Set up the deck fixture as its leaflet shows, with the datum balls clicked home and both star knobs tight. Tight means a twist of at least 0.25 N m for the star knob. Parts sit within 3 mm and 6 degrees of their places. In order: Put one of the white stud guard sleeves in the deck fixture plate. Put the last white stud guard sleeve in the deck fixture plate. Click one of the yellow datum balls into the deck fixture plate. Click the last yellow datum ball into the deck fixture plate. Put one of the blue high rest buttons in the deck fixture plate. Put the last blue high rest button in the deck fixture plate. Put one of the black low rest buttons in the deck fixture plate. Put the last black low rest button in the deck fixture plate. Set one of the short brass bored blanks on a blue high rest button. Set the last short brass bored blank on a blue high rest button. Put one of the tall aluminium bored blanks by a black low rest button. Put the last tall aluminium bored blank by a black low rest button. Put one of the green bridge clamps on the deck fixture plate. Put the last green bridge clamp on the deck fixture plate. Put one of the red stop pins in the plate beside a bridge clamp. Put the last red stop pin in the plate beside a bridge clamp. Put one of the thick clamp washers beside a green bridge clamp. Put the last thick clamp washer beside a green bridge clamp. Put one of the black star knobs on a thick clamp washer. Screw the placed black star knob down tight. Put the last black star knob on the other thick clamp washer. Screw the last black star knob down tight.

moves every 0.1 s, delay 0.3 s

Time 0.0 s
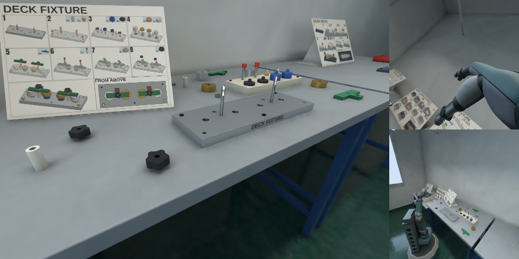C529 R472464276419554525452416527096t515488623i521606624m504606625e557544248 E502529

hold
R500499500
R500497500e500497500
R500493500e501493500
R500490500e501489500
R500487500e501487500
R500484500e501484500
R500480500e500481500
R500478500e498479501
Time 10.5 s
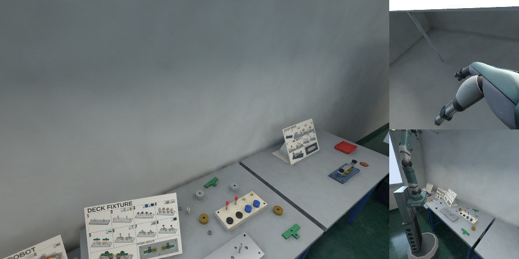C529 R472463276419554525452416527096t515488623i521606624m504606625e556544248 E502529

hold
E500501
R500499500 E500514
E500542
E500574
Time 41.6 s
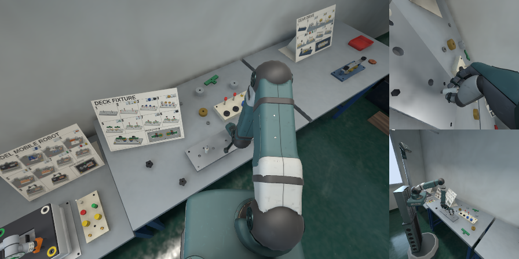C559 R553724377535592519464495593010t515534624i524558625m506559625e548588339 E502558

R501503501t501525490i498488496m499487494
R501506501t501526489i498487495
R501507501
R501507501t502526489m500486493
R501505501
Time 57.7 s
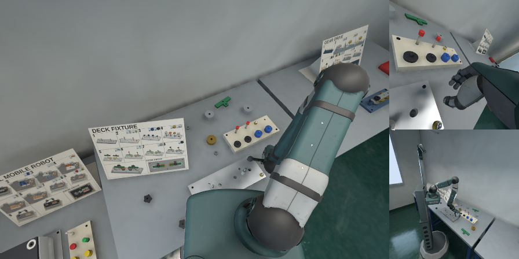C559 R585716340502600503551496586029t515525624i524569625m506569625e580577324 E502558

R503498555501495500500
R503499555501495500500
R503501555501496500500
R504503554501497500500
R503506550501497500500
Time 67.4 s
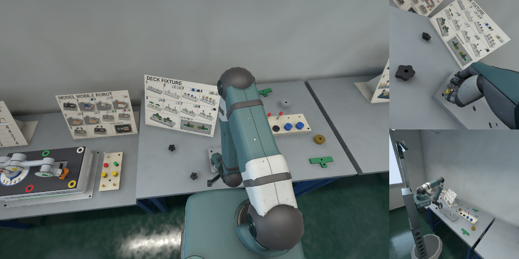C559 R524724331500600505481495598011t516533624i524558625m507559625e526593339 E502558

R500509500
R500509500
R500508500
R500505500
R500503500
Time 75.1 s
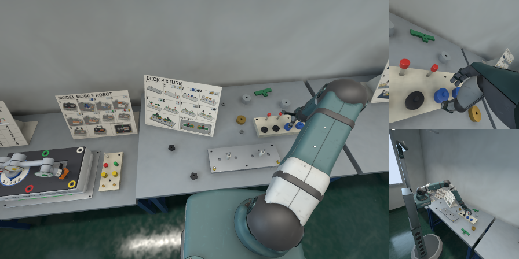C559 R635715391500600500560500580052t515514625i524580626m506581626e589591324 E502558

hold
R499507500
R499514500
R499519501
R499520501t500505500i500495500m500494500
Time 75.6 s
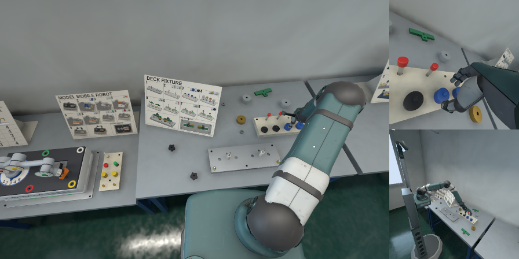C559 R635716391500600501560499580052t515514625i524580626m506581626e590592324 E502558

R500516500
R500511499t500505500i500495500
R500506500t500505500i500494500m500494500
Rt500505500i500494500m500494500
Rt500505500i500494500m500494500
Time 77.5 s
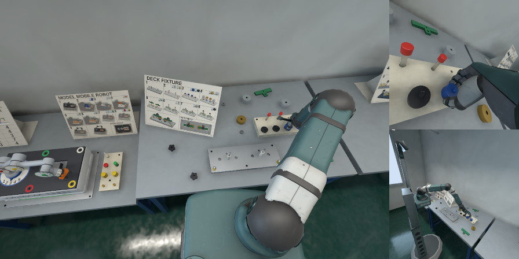C559 R635726391500600501560499580032t515523625i524569626m506570626e591601326 E502558

R497469498t501524493i499488497m500488496
R494460495500499500500t502527492i498486496m500487495
R487456490t502529491i498485496m500485495
R480457484500499500500
R472462479500498500500
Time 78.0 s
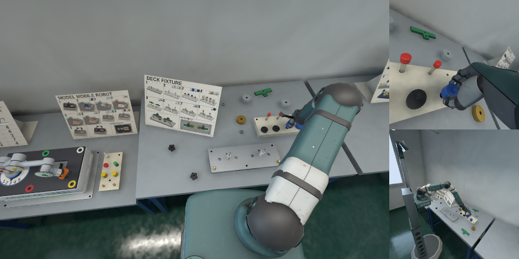C559 R634717391500600501560499580032t515523625i524569626m506570626e590594324 E502558

R467468475499497500500
R463476473499497501500
R461483471499497501500
R459490469499496500500
R458495469500496500500
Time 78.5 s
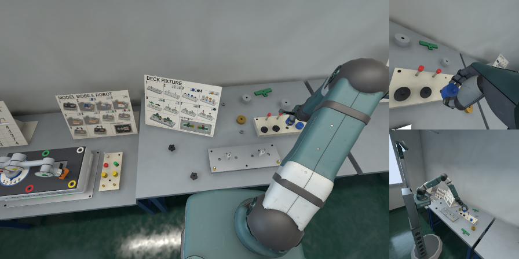C559 R621697381501600501557498582032t515523625i524569625m506569626e582571318 E502558

R457501469500496501500
R458507469499495501500
R459513470499495500500
R461519472500495501500
R464527474499495501500
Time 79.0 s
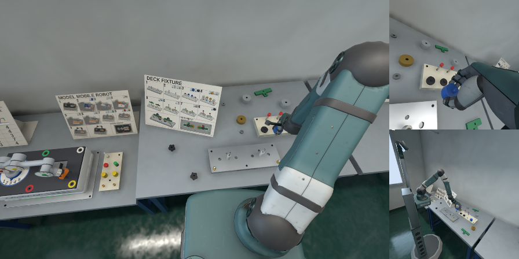C559 R599694364501600501551498586032t515522625i524569625m506569626e573559312 E502558

R469533478499495500500
R476539483500496500500
R482541488500497500500
R489535493
R495524497
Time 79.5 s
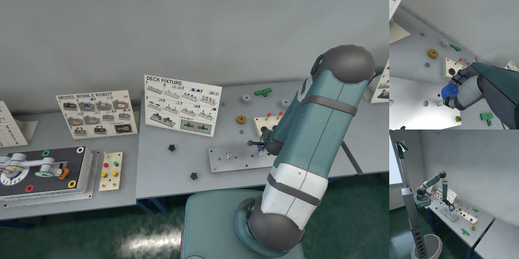C559 R581707351501600501542499591032t515522625i524569625m506569626e571565320 E502558

R498512499
hold
R500499500500500500500
hold
hold
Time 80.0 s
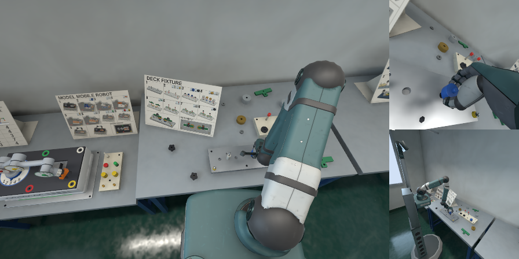C559 R576721348501600501540499591032t515522625i524569625m506569626e573581329 E502558

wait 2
R499504501499498499500
R499509502498497499500
R500512502
R500511501
R500510500
R500508499
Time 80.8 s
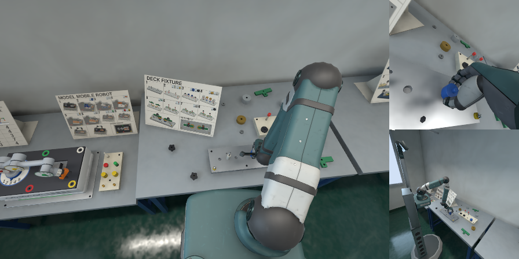C559 R576724349501600499538500592032t515522625i524569625m506569626e572583330 E502558

R500505499
R500501500
hold
hold
R500501500t501516496i499493498m500493497
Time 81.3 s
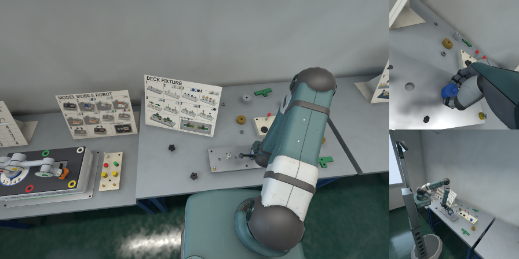C559 R576728349501600499538500593032t515522625i524569625m506569626e573588332 E502558

Rt500501500i500500501m500499500
Rt500498500i500502500m500502500
Rt500496500i500504500m500504500
Rt500495500i500506500m500506500
R500500500t500497500i500505500
Rt500499500m500502500
Rt500501500i500500499
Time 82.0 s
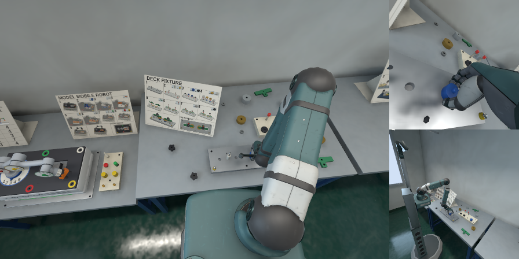C559 R576729349501600499538500592037t515520625i524571626m506572626e573588332 E502558

R500494500t500499500i500502500m500502500
R500485500
R504474502t500496500i500504500m500504500
R511464506500502500500
R520461512500504500500
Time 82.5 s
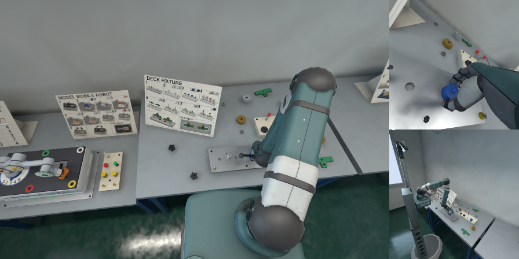C559 R576728349501600499538500593044t515517625i524576625m506576626e573588332 E502558

R529465518500506500500
R536472521500507500500
R540477524500507500500
R542482525500506500500
R544486525500506500500
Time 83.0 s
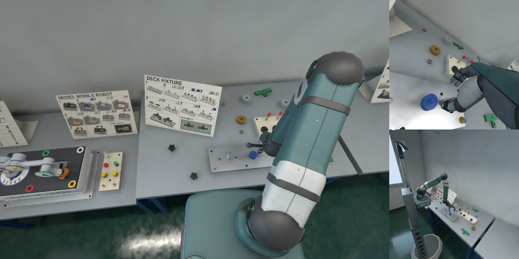C559 R584710354501600499543500590052t515513625i524580625m506580626e573570323 E502558

R545490525501506500500
R545494526501506500500
R546497526500505500500
R546499526500505499500
R545501525501505499500
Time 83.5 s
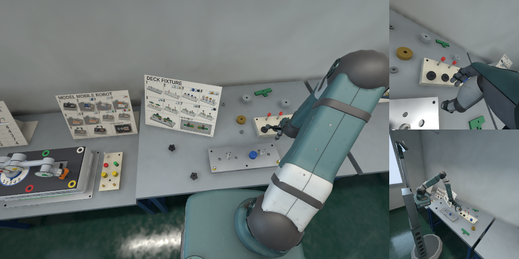C559 R607701367501600500553500585052t515513625i524580625m506580626e578566316 E502558

R545504525501504499500
R544508525501504500500
R543512525501504500500
R541517524501503499500
R537523521501503499500
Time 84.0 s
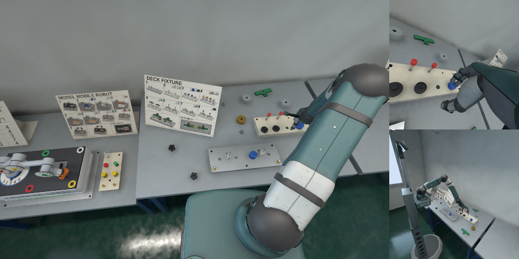C559 R631701381501600500561500580052t515513625i524580625m506580626e587575317 E502558

R528526515
R515525509
R506517504
R501508501
hold
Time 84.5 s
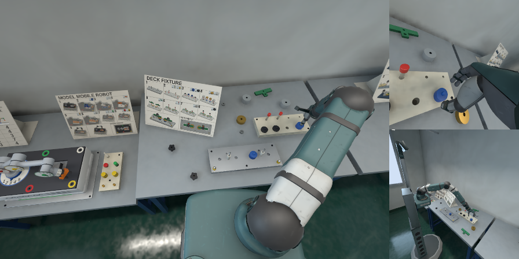C559 R651711392500600500565500576052t515513625i524580625m506580626e595596321 E502558

hold
hold
hold
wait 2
R500501500
hold
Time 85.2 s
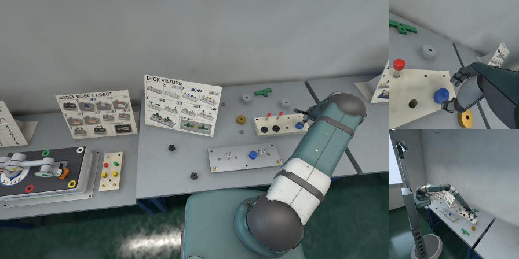C559 R653716393501600501565499576052t515513625i524580625m506580626e596601322 E502558

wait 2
R499506500
R499513500
R499518500
R499520500t500506500i500495500m500494500
R499516500
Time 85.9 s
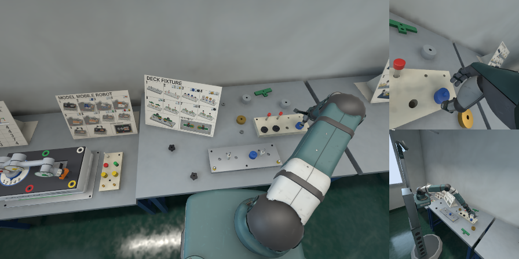C559 R653717393501600501565499576052t515513625i524580625m506580626e596602322 E502558

R499511500t500506500i500495500m500494500
R500506500t500505500i500495500m500494500
Rt500505500i500495500m500494500
Rt500505499i500495500m500494499
Rt500500499i500495500m500499499
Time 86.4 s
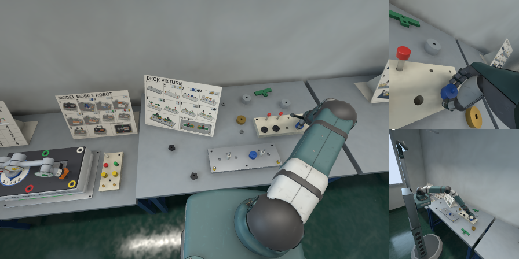C559 R652726393501600501565499576041t515519625i524575625m506574626e596609323 E502558

Rt500506499i499498500m500496499
Rt501518496i499494498m500491497
Rt502528493i498490497m500487496
Rt502522494i499491497m500489496
R500498500i499491498
R499490500
R497480498
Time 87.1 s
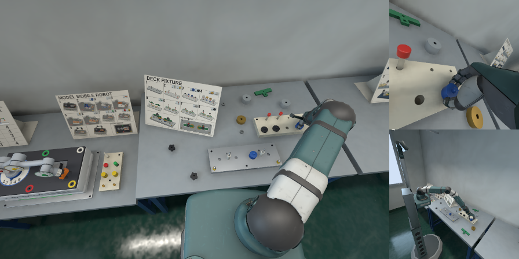C559 R652726393501600501565499576033t515523624i524570625m506570626e597610323 E502558

R485476492500499500500t502523494i498489498m499487496
R470477486500498500500
R459482480500497500500t502526492i498488497m499486495
R453487477500496500500t502529491i498486496m500485494
R450491475499495501500
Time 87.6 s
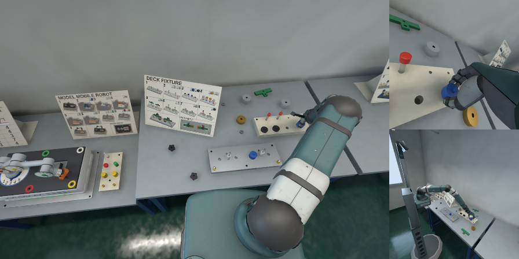C559 R649720392501600501565499576032t515523624i524570625m506570626e595602322 E502558

R449493475499495501500
R448495476499495501500
R448497476499494500500
R448498476500494500500
R448499475500494501500
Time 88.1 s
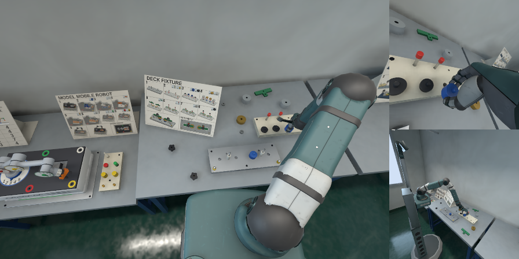C559 R625713380501600501559498581032t515523624i524569625m506570625e587582322 E502558

R448500475499493501500
R448501476499492500500
R448502476499491500500
R448503476500491500500
R447505476500490501500
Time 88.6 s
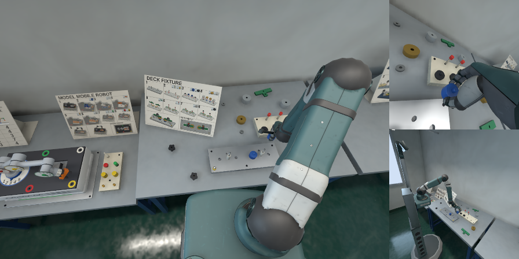C559 R598712367501600501549499587032t515523624i524569625m506570625e577574323 E502558

R448507476499489501500
R450509477500489500500
R453512478500489501500
R464515483499491501500
R477515490500494501500
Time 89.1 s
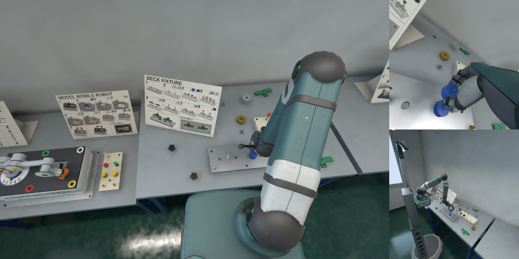C559 R570715354501600501532499595032t515523624i524569625m506570625e566574329 E502558

R488509496
R495502499500499500500
R499499500
hold
hold
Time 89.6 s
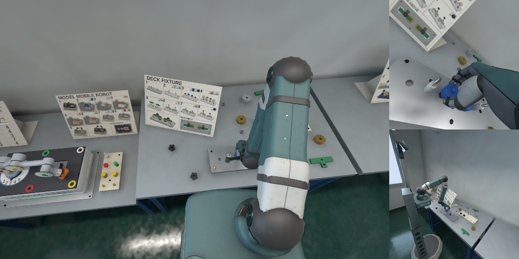C559 R554722346500600501519499598032t515523624i524569625m506570625e556583335 E502558

hold
hold
R499504500499501501500
R499509501
R500511501499501501500
R500511501
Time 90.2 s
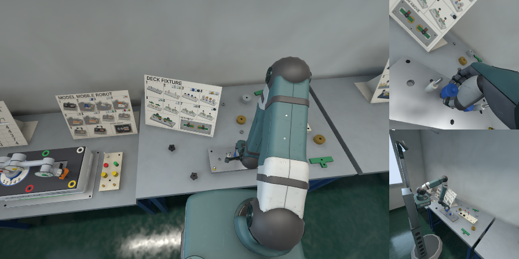C559 R554722346500600501519499598032t515523624i524569625m506570625e556583336 E502558

R500509500
R500508500
R500505500
hold
hold
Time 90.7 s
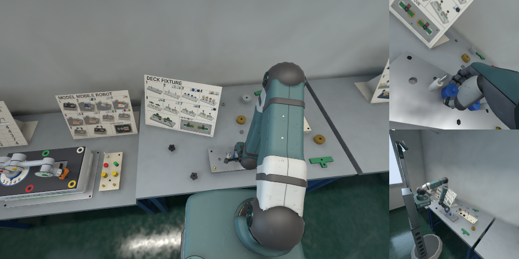C559 R554728347499600500520501598032t515523624i524569625m506570625e556588338 E502558

R500501500t501523494i499491498m500490497
Rt500508498i500497499m500496499
Rt500499500i500501500m500501500
Rt500497500i500503500m500503500
Rt500495500i500505500m500505500
Ri500506500m500505500
Rt500498500i500503500m500503500
hold
